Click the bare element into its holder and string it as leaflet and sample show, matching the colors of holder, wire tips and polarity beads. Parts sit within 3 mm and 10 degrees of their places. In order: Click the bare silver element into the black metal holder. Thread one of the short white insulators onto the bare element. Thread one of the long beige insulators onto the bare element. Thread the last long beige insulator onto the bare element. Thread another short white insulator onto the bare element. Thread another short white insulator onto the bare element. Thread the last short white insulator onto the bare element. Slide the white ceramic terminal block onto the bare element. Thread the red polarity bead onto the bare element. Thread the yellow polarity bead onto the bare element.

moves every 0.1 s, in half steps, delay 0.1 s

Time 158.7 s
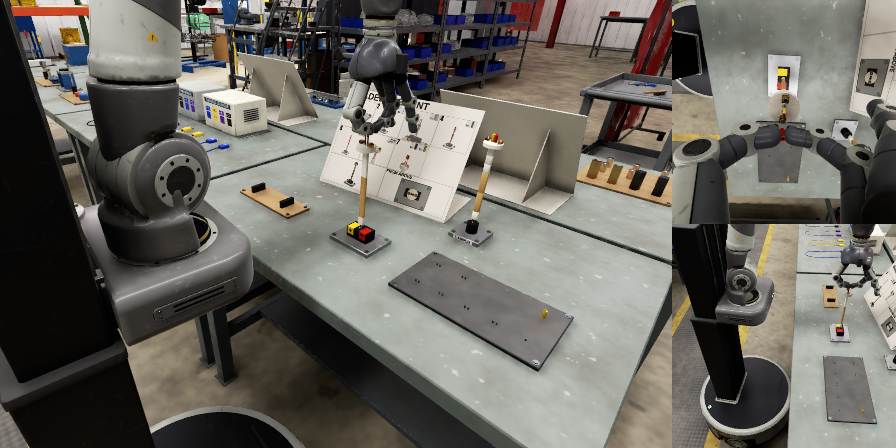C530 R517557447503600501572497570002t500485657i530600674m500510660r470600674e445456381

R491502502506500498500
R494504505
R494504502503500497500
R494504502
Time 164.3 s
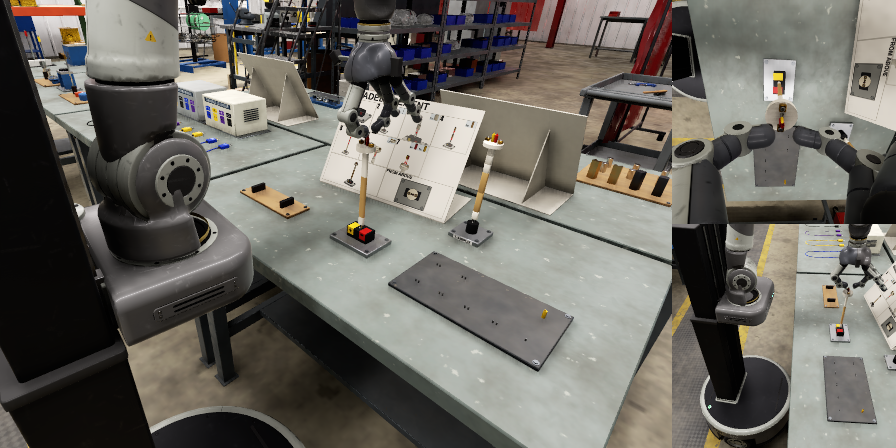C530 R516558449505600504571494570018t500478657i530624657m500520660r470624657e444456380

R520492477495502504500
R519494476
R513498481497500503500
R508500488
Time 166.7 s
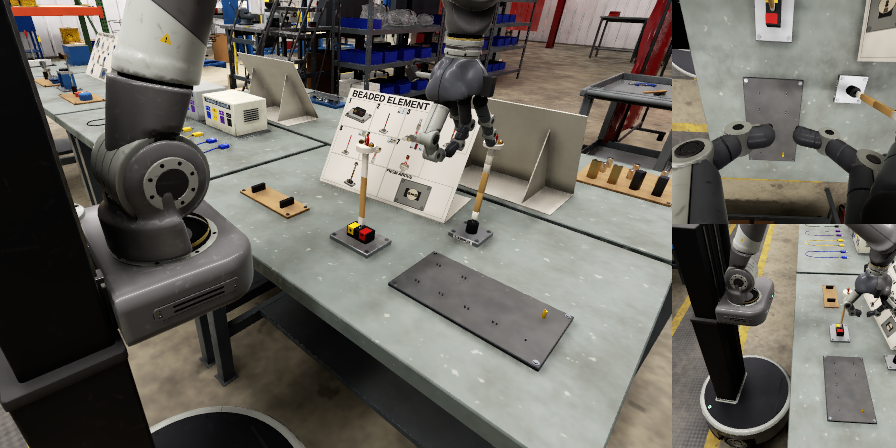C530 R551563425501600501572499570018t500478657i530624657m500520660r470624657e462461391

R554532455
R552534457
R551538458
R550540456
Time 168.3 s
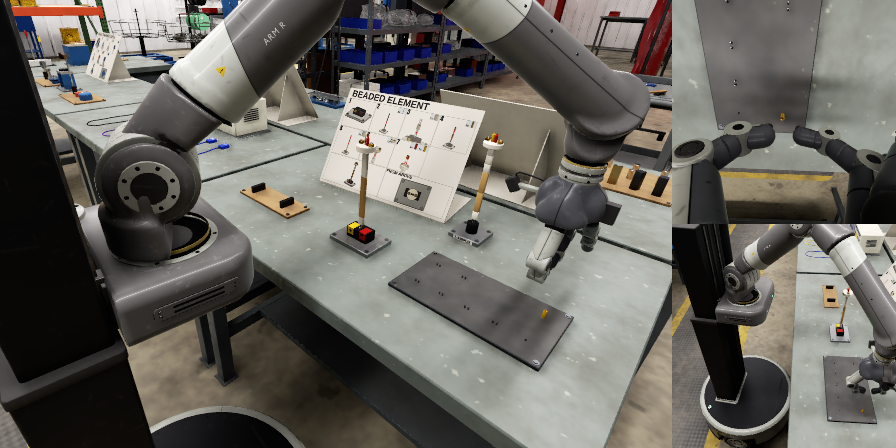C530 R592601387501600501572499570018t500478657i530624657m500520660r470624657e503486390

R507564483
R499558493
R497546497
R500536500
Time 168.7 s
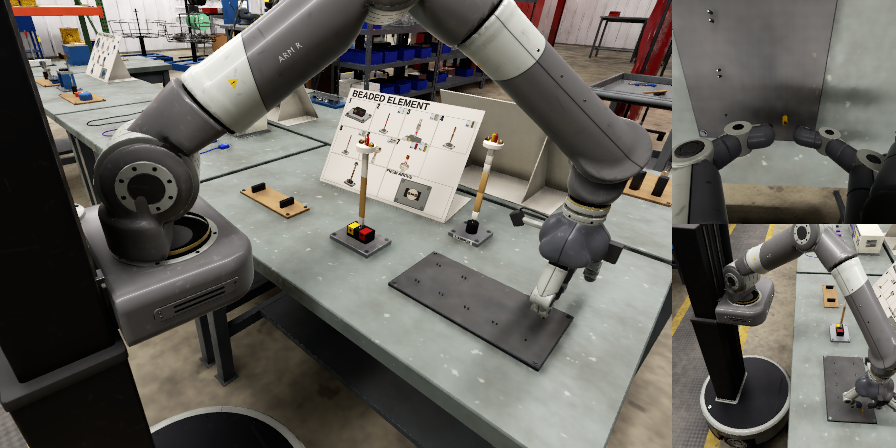C530 R594615384501600501572499570018t500478657i530624657m500520660r470624657e510493389

R500524500
R497514500
hold
R499502498
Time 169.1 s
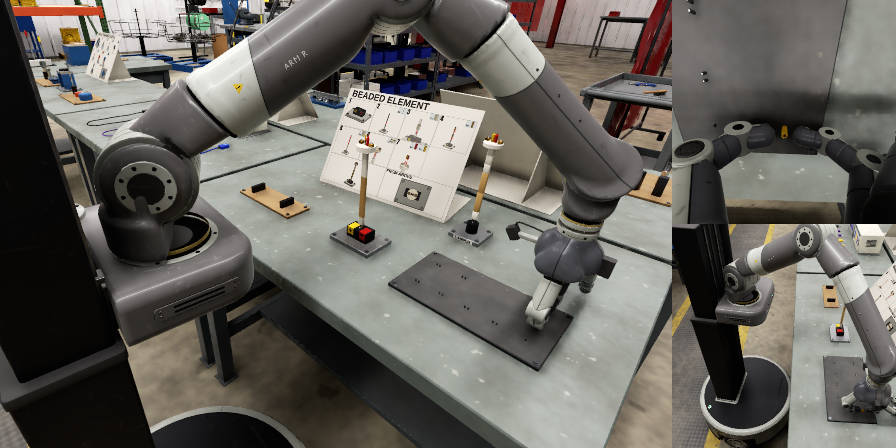C530 R594621384501600501572499569018t500478657i530624657m500520660r470624657e512496389

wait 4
R499502498
hold
R499504498
hold
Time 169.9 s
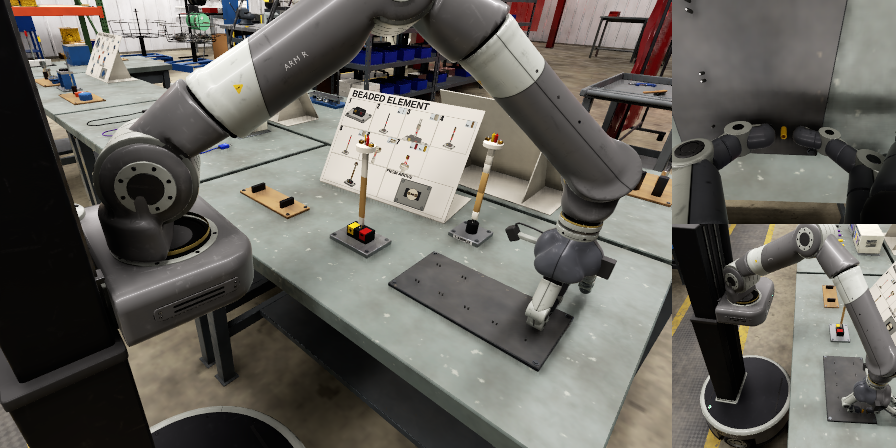C530 R595621384502600501572498570018t500478657i530624657m500520660r470624657e512496389

R497504500
hold
hold
hold
hold
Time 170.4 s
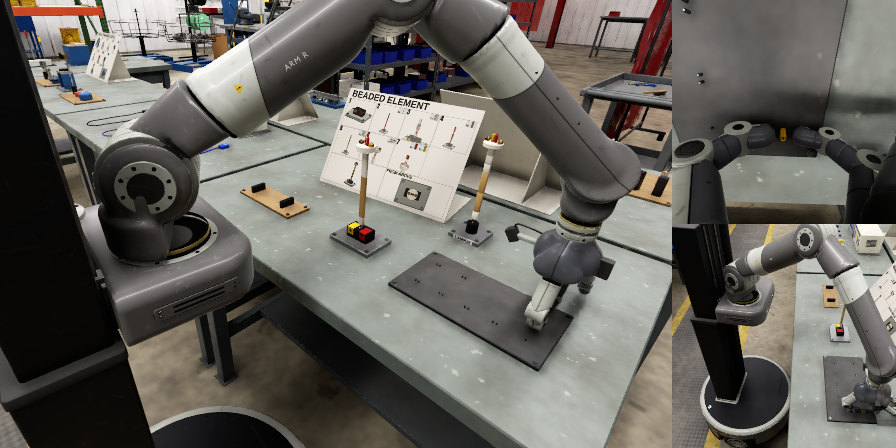C530 R594622384502600501572498570018t500478657i530624657m500520660r470624657e512496389

Rt500504500m500496500
Rt500505500m500495500
hold
Rt500504500m500495500
Rm500495500
Rt500503500m500495500
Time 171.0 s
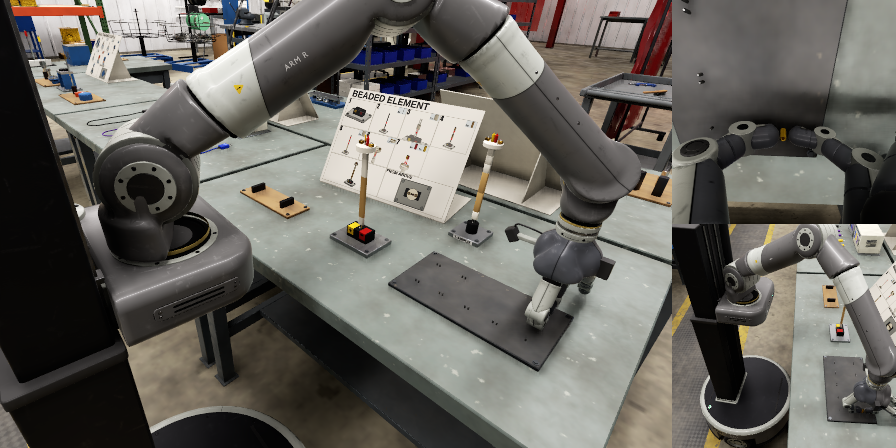C530 R594622384502600501572498570007t500484658i530624657m500514660r470624657e512496389

Rt500504500m500495500
Rt500499500m500499500
Rt500501499i500496504m500497498r500496504
Rt500501498i500493506m500496497r500493506
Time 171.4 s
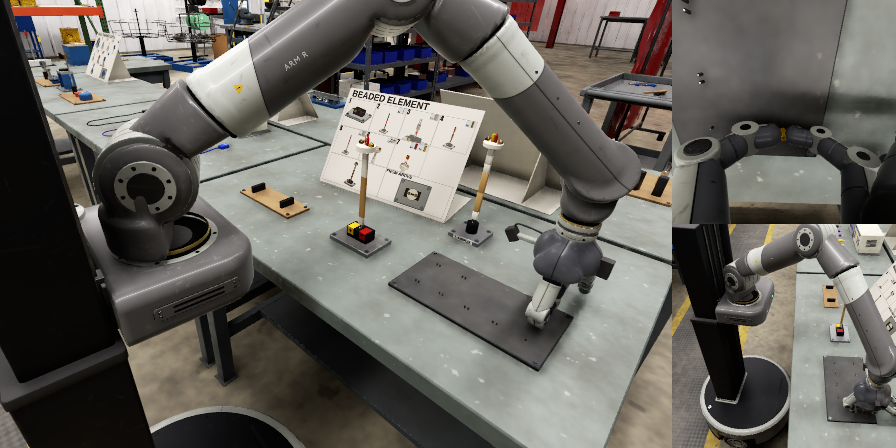C530 R594622384502600501572498570003t500484658i530624657m500511661r470624657e512496389

Rt500503498i500493506m500495497r500493506
Ri500492506r500492506
Ri500492506r500492506
Ri500492506r500492506
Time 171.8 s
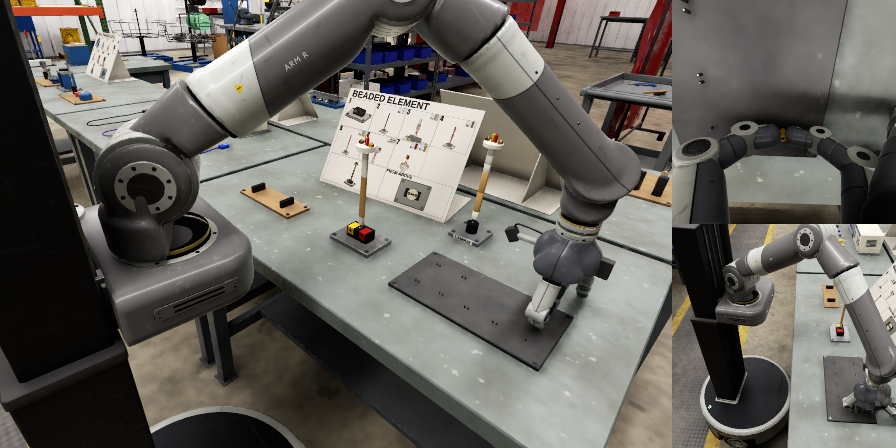C530 R594622384502600501572498570002t500485657i530616664m500510659r470616664e512496389

Ri500492505r500492505
hold
R497498497i500496502r500495503
R497494497i500494503r500494504
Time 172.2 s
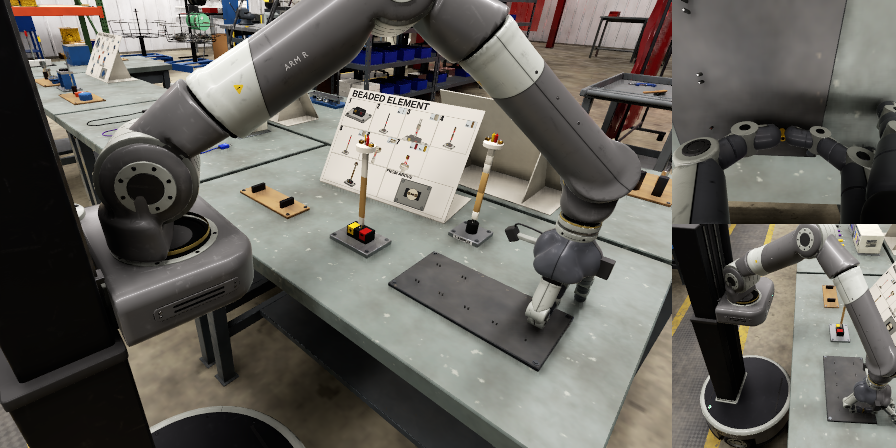C530 R595622384502600501572498570002t500485657i530608670m500510659r470608669e512496389

R497486497
R499476498i500494503r500496502
R499466498e502508517
R497460500
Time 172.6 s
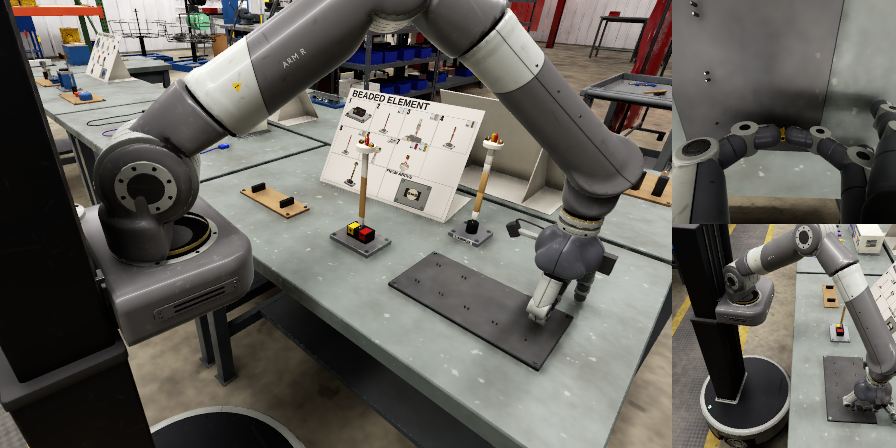C530 R594619384502600501572498570002t500485657i530602672m500510659r470602673e511495389

R490454504r500498500
R481450509
R472450517
R464450523
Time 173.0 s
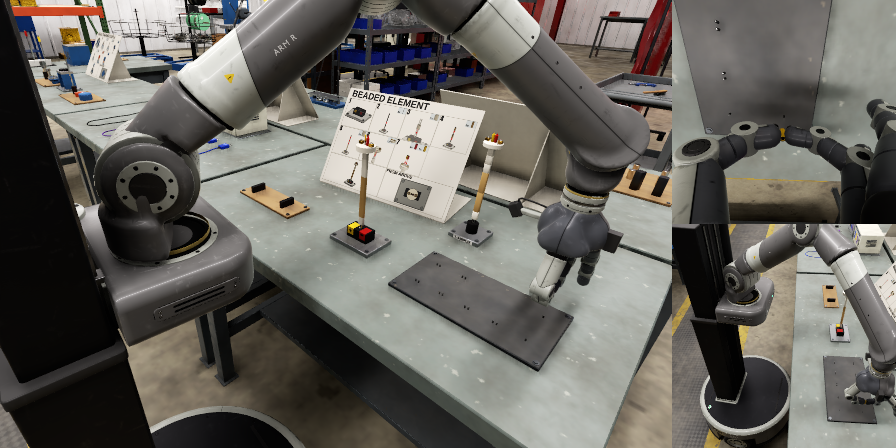C530 R593608385502600501572498570002t500485657i530600674m500510659r470600674e506489390

R459454526
R454456527
R454460530
R454462532
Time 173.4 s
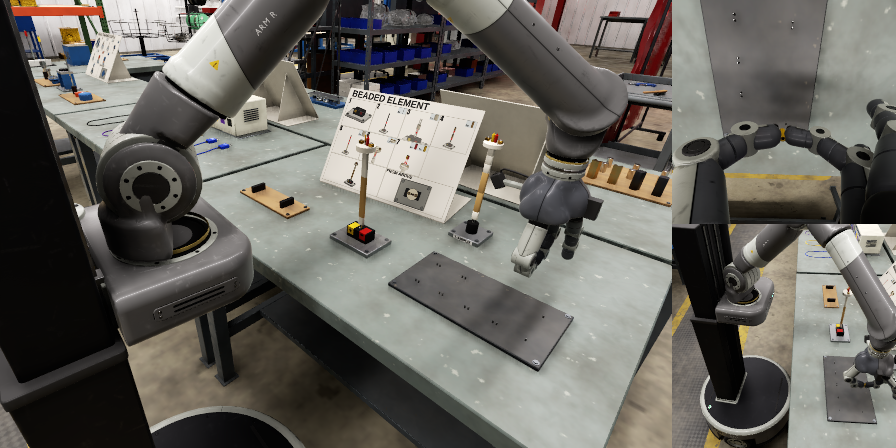C530 R584598391502600501572498570002t500485657i530600674m500510659r470599673e496480392

R452464534
R452464534
R452466534
R452466534
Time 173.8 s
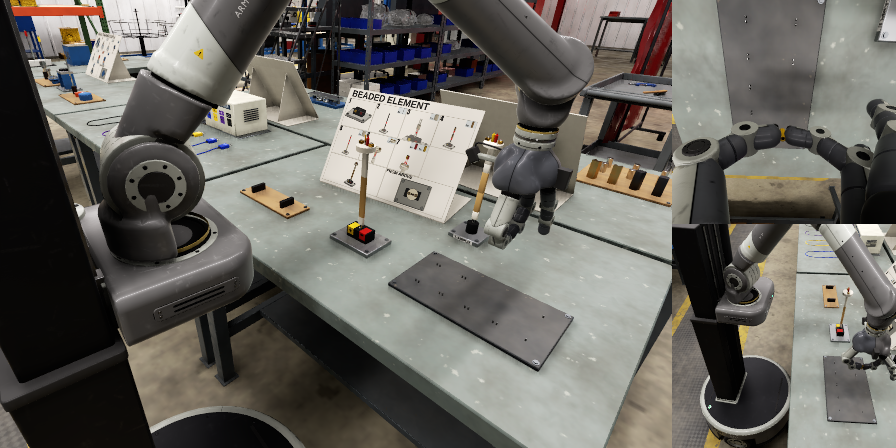C530 R574589399502600501572498570002t500485657i530600674m500510659r470600673e486472393

R453466531
R454464530
R454464530
R453464531
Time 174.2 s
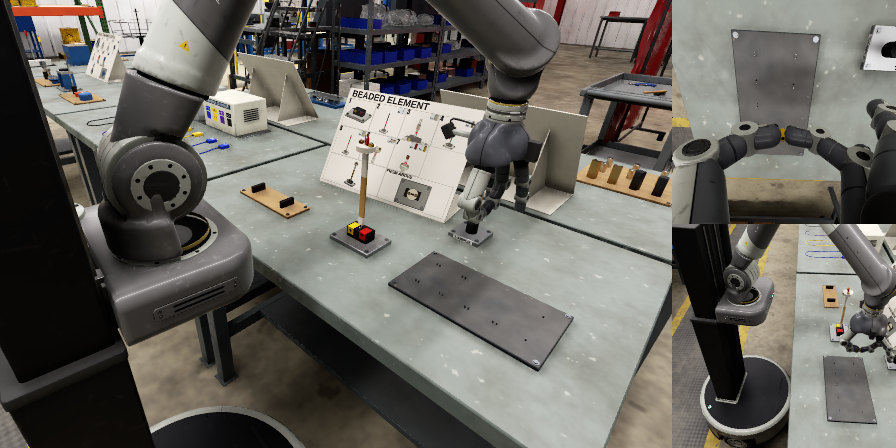C530 R564581407502600501572498570002t500485657i530600674m500510659r470600673e475466392

R454462532
R454462532
R457462530
R456462528
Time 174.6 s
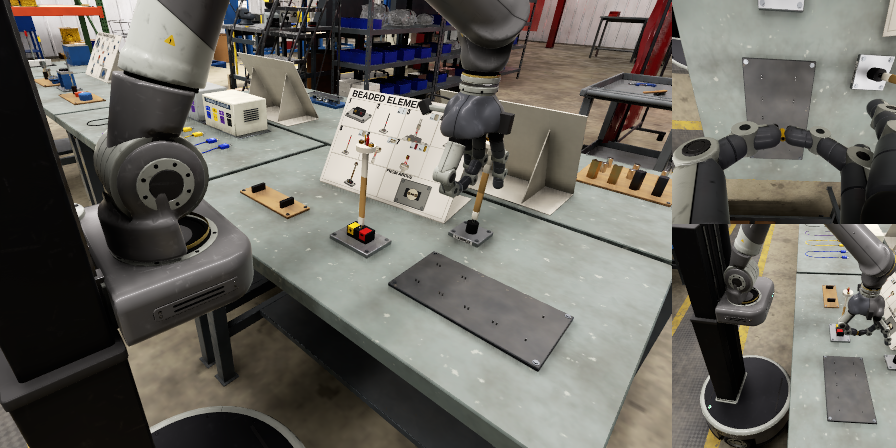C530 R554573415502600501572498570002t500485657i530600674m500510659r470600673e465462390

R454464530
R454464532
R452466534
R451468532
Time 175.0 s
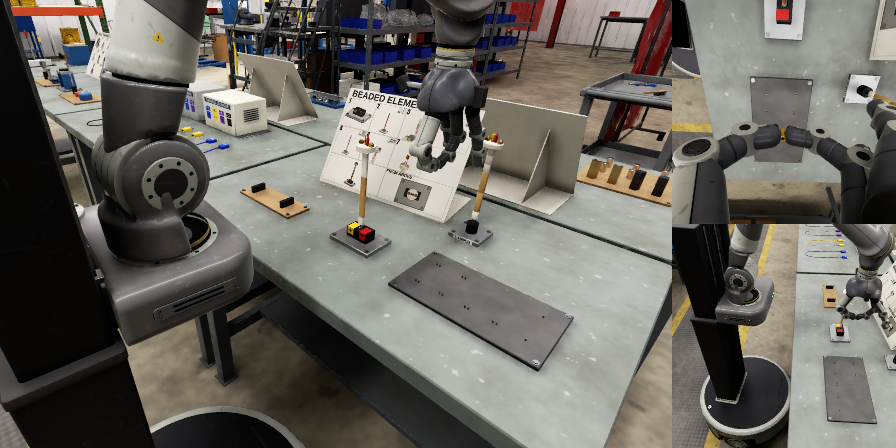C530 R544564422502600501572498569002t500485657i530600674m500510659r470600673e456459386

R450470534
R449474536
R449482539
R451490541
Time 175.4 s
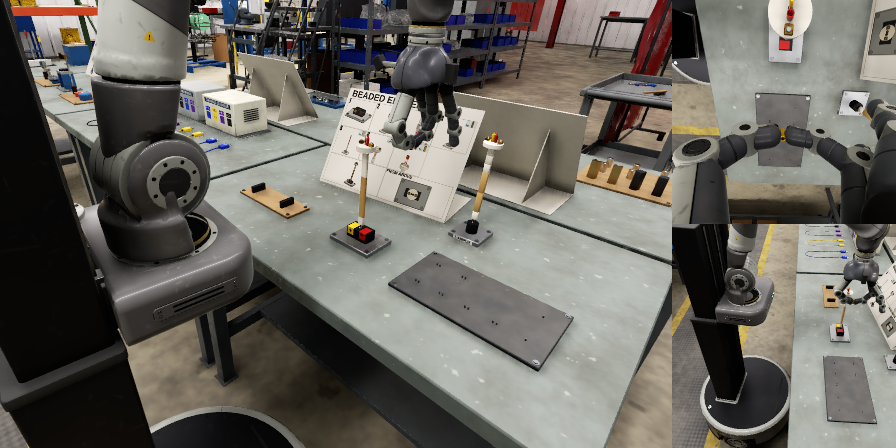C530 R534558430502600501572498570002t500485657i530600674m500510659r470600673e449457382

R453496541
R456500541
R462502536
R468504531
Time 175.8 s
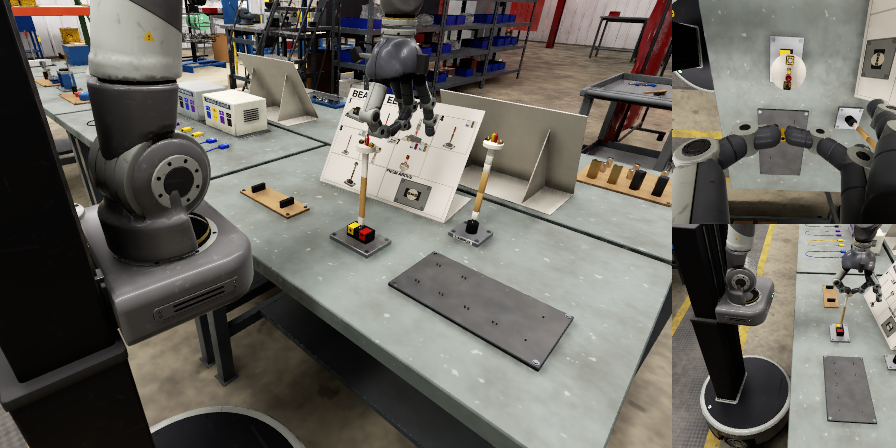C530 R524556440502600501572498569002t500485657i530600674m500510659r470600673e446456381

R476504524
R480504517
R487502509
R493502504
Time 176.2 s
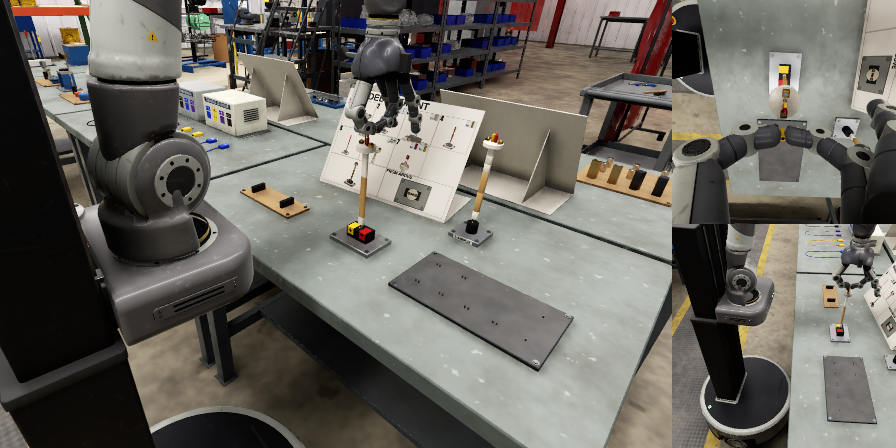C530 R518557446502600500572498570002t500485657i530600674m500510659r470600673e445456381

hold
hold
R497500497
hold
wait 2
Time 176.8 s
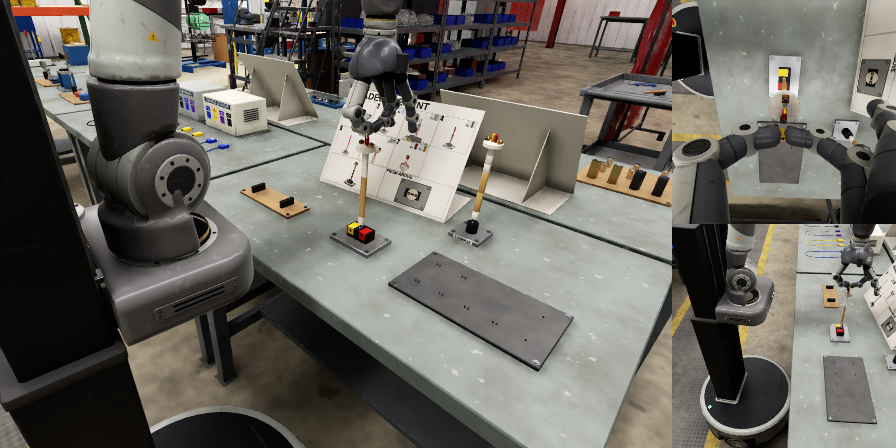C530 R517557447502600501572498570002t500485657i530600674m500510659r470600673e445456381

R497500500
R496500501502500499500
R494502502503500497500
R491502502503500497500
R491502502503500497500
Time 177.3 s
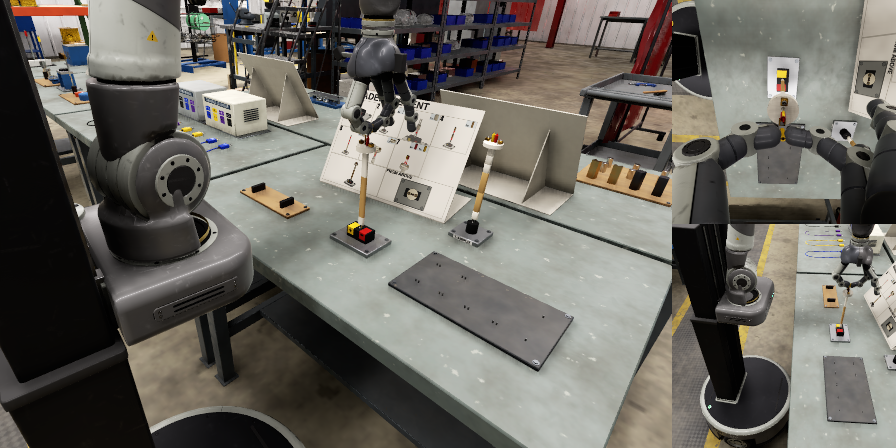C530 R517557448503600502572497570002t500485657i530600674m500510659r470600673e445456381

R493502504
R494502505503500497500
R493502504
R493502501502500499500
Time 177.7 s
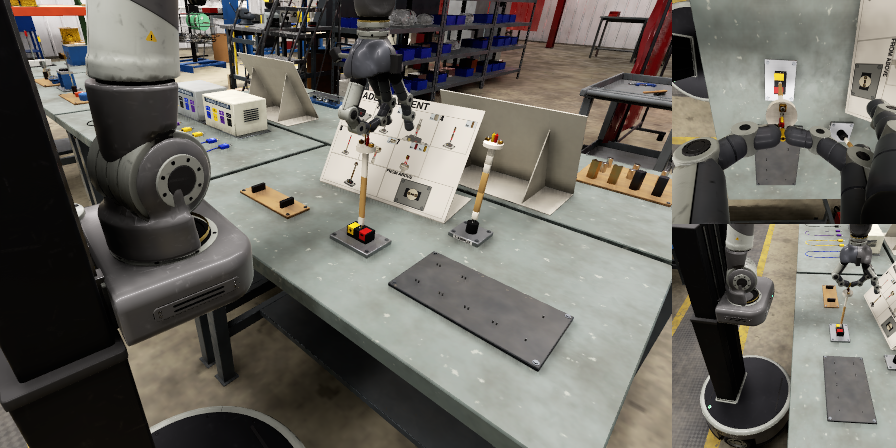C530 R515557449504600504572494570002t500485657i530600674m500510659r470600673e444456380

R496504501502500499500
R497506503
R496504501
R496504498
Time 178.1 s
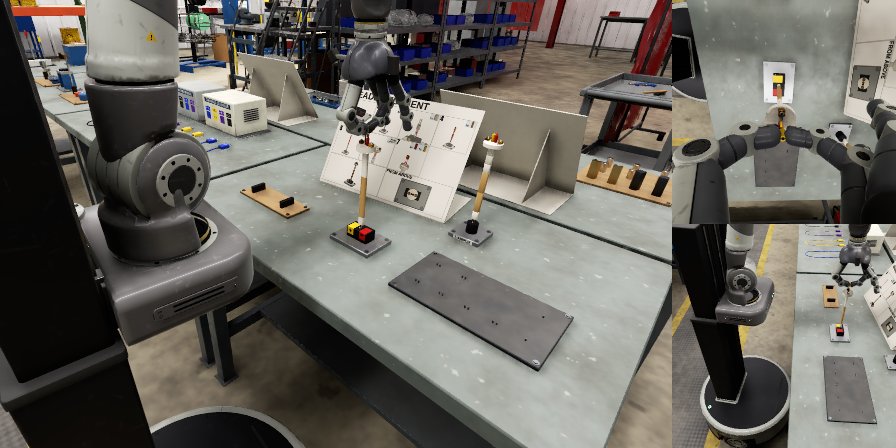C530 R515558450505600504572493569002t500485657i530600674m500510659r470600673e444456380

R497502497
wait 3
R497500497
R497502497
R496504498
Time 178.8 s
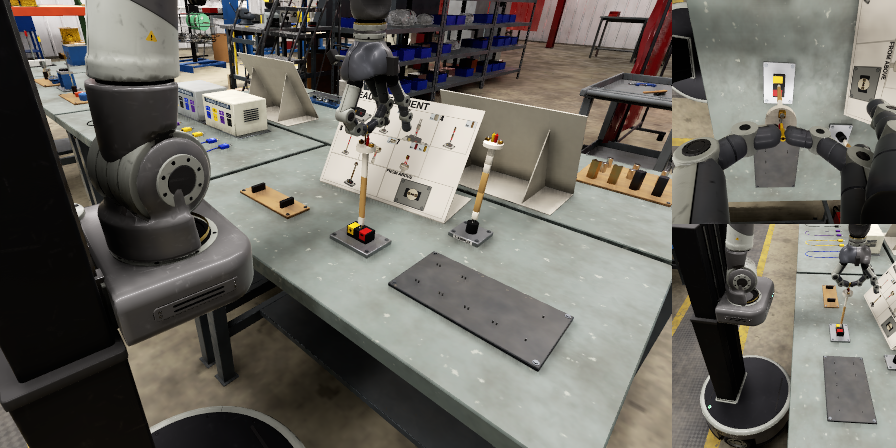C530 R514559450505600504572493569002t500485657i530600674m500510659r470600673e444456380

R497506497
R497506497
R497506497
R499506498
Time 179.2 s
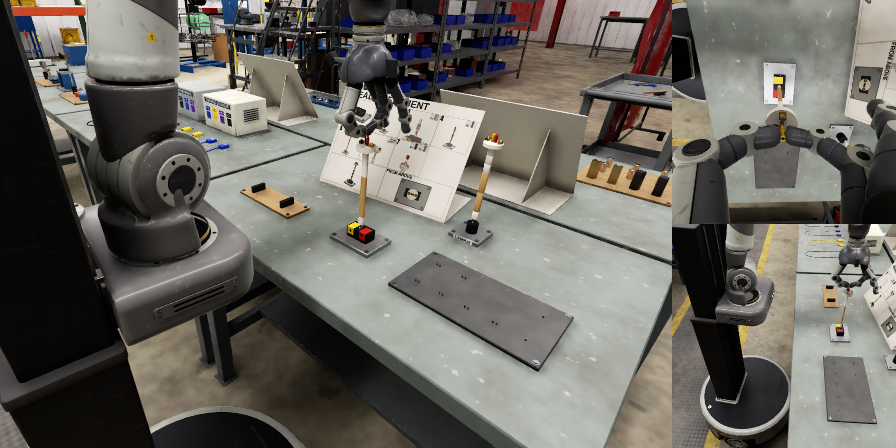C530 R514560450505600504572493569000t500486657i530600674m500509659r470600673e444456380

R499506498
R499506496m500497499
hold
hold
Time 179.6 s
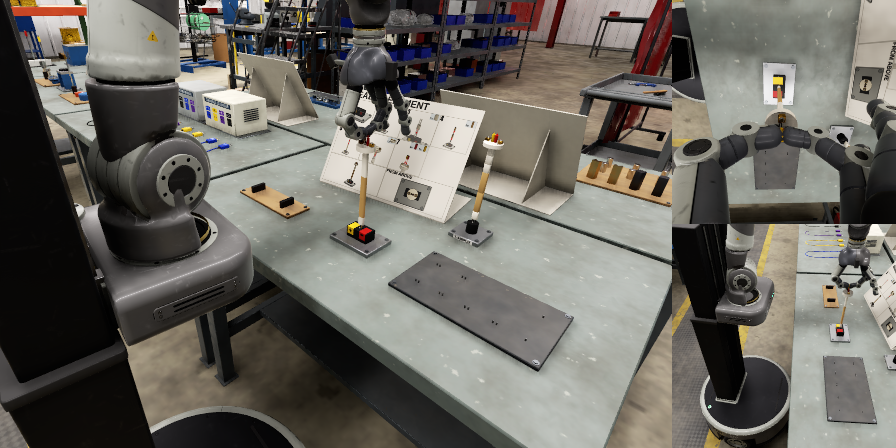C530 R514561450505600504572493569000t500486657i530600674m500508659r470600673e444456380

R497502497t500502500
hold
hold
Rt500503499
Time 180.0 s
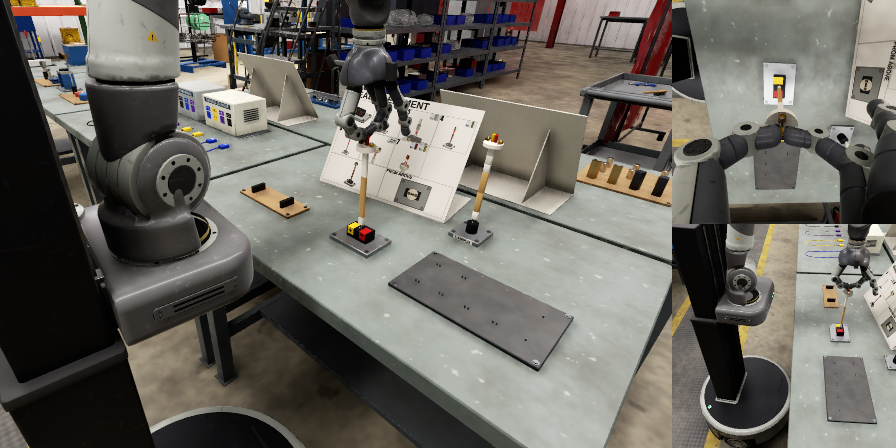C530 R514561450505600504572493569000t500486657i530600674m500509659r470600673e444456380

hold
Rm500496498
hold
R497502497
